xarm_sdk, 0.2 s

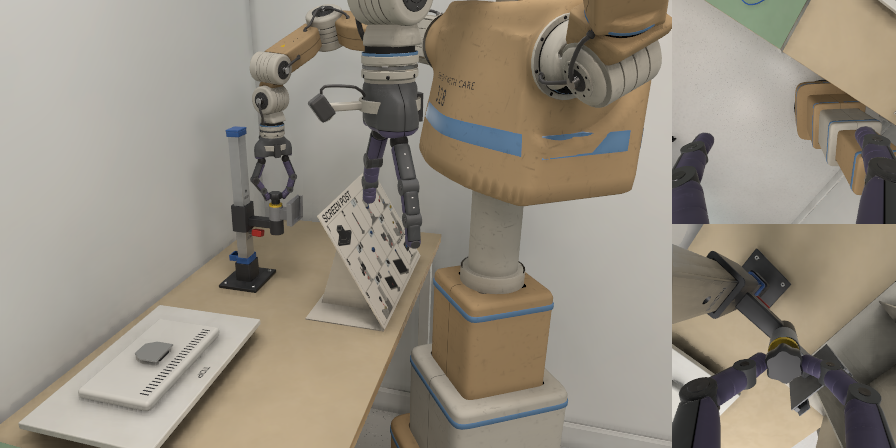R 378 -418 1013, 2 -1 -100, -99 -14 -2, 26, tips 0 -21 145, 0 21 146. L 351 347 1225, 0 0 -100, 0 -100 0, 126, tips 0 75 146, 0 -74 147. Base. Camera 558 925 1447, -23 -91 -36, -97 25 -3
right.set_servo_cartesian([378.1, -418.1, 1013.4, -179.0, -0.7, -81.7])
right.set_gripper_position(176)
right.move_thumb(0.0, -21.4, 145.5)
right.move_index(0.0, 21.4, 146.2)
left.set_servo_cartesian([350.9, 347.0, 1225.4, -180.0, 0.1, 0.0])
left.set_gripper_position(850)
left.move_thumb(0.0, 74.6, 146.0)
left.move_index(0.0, -74.1, 146.5)
base.move(0.0, 0.0, 0.0)

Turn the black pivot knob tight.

right.set_servo_cartesian([377.6, -418.0, 1013.9, -178.8, -0.2, -93.7])
right.set_gripper_position(75)
right.move_thumb(0.0, 11.0, 128.9)
right.move_index(0.0, -22.5, 119.6)
left.set_servo_cartesian([350.9, 347.1, 1225.3, -180.1, 0.1, 0.0])
base.move(-0.1, -0.2, 0.0)
